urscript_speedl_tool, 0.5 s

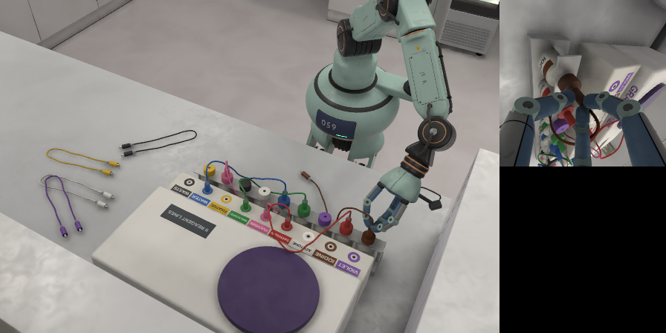R 299 891 713, -49 76 -42, -58 -65 -50, 10, tips 0 -19 147, 9 5 144, -9 5 145. Base. Camera 1027, 1 70 71, 100 -1 0

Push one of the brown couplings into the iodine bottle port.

speedl(in_tool([0.001, -0.006, 0.007, 0.00, 0.00, 0.00]), a=5)
rq_move(255)
set_thumb([0.000, 0.000, 0.000])
set_index([0.000, 0.000, 0.000])
set_middle([0.000, 0.000, 0.000])
set_base([0.000, 0.000, 0.000])
